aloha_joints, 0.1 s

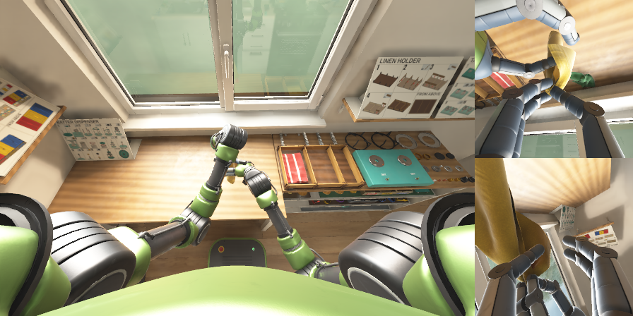R joints -29 -14 120 -11 -45 -79, 481 65 1107, 41 83 -38, -80 53 29, 29, tips 0 -24 145, 12 22 147, -12 22 147. L joints -30 14 115 -44 -111 -100, 529 46 1147, 26 -14 -96, 39 92 -3, 0, tips 0 2 142, 12 -10 148, -12 -10 147. Torso joints 787. Base. Head 0 58. Camera 102 -1 1779, 53 0 -85, 0 -100 0
[-0.522, 0.249, 2.010, -0.761, -1.941, -1.742, 0.00, 0.000, 0.002, 0.142, 0.012, -0.010, 0.148, -0.012, -0.010, 0.147, -0.504, -0.244, 2.088, -0.200, -0.782, -1.378, 0.23, 0.000, -0.024, 0.145, 0.012, 0.022, 0.147, -0.012, 0.022, 0.147, 0.787, 0.000, 0.000, 0.000, -0.001, 1.013]

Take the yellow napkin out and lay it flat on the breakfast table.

[-0.522, 0.249, 2.010, -0.761, -1.941, -1.742, 0.00, 0.000, 0.000, 0.142, 0.012, -0.008, 0.147, -0.012, -0.008, 0.147, -0.491, -0.241, 2.077, -0.186, -0.772, -1.393, 0.16, 0.000, -0.020, 0.145, 0.012, 0.018, 0.147, -0.012, 0.018, 0.147, 0.787, 0.000, 0.000, 0.000, -0.001, 1.013]
